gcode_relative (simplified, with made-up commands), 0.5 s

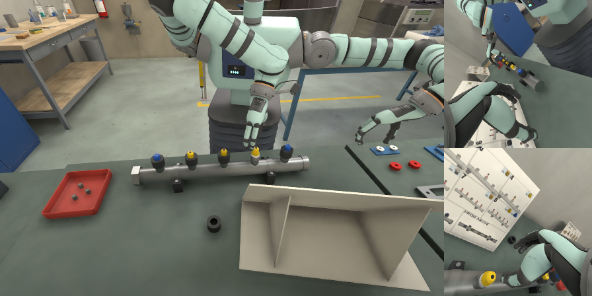R 409 55 180, 0 0 -100, 95 -31 0, 49, tips 12 8 105, 20 70 106, 5 70 105. L 367 374 190, 0 0 -100, -17 98 0, 60, tips 12 -3 105, 20 -76 105, 6 -76 105. Base. Camera 860 45 528, -75 -13 -65, -18 98 0

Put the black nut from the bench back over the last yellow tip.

T1 G91 G1 X99.4 Y-44.6 Z2.2 A0.1 B0.0 C2.5 S48.9
T2 G91 G1 X0.4 Y-0.2 Z-0.1
